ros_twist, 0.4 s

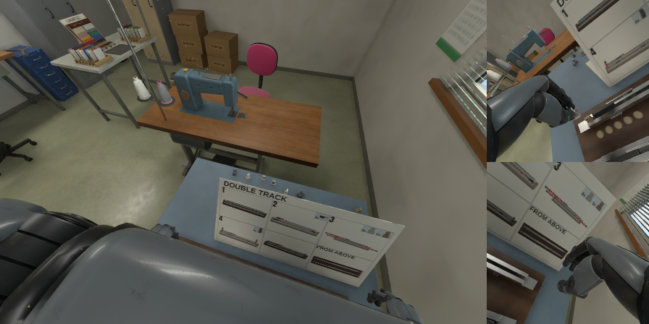R 154 -355 129, 0 0 -100, 100 -9 0, 29, tips 17 24 123, 26 69 125, 6 70 124, -13 40 66. L 149 289 118, 4 0 -100, -100 -3 -4, 0, tips 17 -39 124, 24 -55 125, 6 -55 125, -13 -42 57. Base. Camera 120 21 743, 56 17 -81, 29 -96 0

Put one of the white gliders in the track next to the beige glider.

right_twist: {linear: {x: 0.000, y: 0.000, z: 0.000}, angular: {x: 0.00, y: 0.00, z: 0.00}}
right_gripper: {position: 0.030}
right_thumb: {thumb_x: 0.000, thumb_y: 0.000, thumb_z: 0.000}
right_index: {index_x: 0.000, index_y: 0.000, index_z: 0.000}
right_middle: {middle_x: 0.000, middle_y: 0.000, middle_z: 0.000}
right_ring: {ring_x: 0.000, ring_y: 0.000, ring_z: 0.000}
left_twist: {linear: {x: -0.184, y: 0.043, z: -0.074}, angular: {x: 0.01, y: -0.04, z: 0.27}}
left_gripper: {position: 0.000}
left_thumb: {thumb_x: 0.000, thumb_y: 0.000, thumb_z: 0.000}
left_index: {index_x: 0.000, index_y: 0.000, index_z: 0.000}
left_middle: {middle_x: 0.000, middle_y: 0.000, middle_z: 0.000}
left_ring: {ring_x: 0.000, ring_y: 0.000, ring_z: 0.000}
cmd_vel: {linear: {x: 0.000, y: 0.000}, angular: {z: 0.000}}
